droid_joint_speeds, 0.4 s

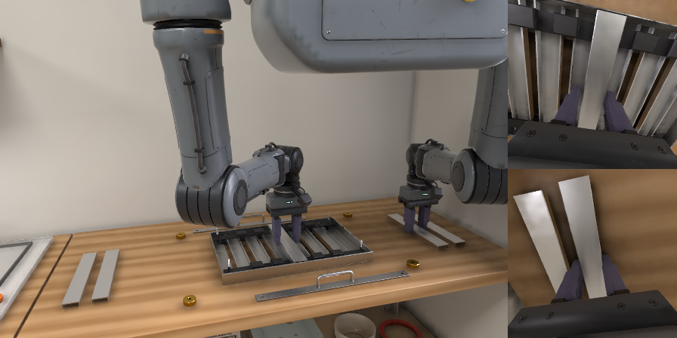R joints -2 -1 19 90 -2 -88 -21, 395 -368 15, 0 0 -100, -5 100 0, 33. L joints 2 -1 -31 88 -15 -91 49, 374 20 37, 0 0 -100, -5 100 0, 40. Torso joints 728. Base. Camera -473 260 458, 95 -18 -26, -19 -98 -3

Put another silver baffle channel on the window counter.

[0.00, 0.00, 0.00, -0.02, 0.00, 0.01, 0.00, 0.75, 0.00, 0.01, -0.01, -0.02, 0.00, 0.02, 0.00, 0.57, 0.000, 0.000, 0.000, 0.000]
